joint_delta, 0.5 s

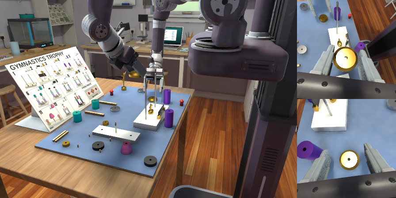R joints 26 70 24 81 50 48 6, 362 -193 63, -12 70 -71, 99 17 0, 72. L joints 10 23 41 99 47 55 17, 329 98 254, -26 -65 -71, -93 37 0, 50. Torso joints 804. Base. Camera 40 790 471, 30 -86 -40, -94 -33 0

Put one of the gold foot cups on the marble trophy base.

L478499495524530485488490 B500500500
